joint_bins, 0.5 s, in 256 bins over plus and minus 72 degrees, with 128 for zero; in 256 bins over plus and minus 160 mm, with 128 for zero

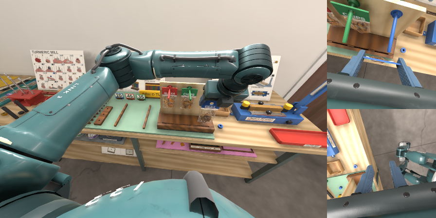R joints 138 67 -108 106 -64 111 -58, 366 -342 332, -1 0 -100, -99 -14 1, 35. L joints 99 -1 -85 89 69 -99 95, 473 -82 222, 49 8 -87, 14 -99 -1, 69. Torso joints 352. Base. Head 14 42. Camera 111 20 487, 72 18 -67, 24 -97 0

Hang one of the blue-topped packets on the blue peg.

128 128 128 128 128 128 128 81 128 125 128 123 127 129 126 142 128 128 128 128 128 128
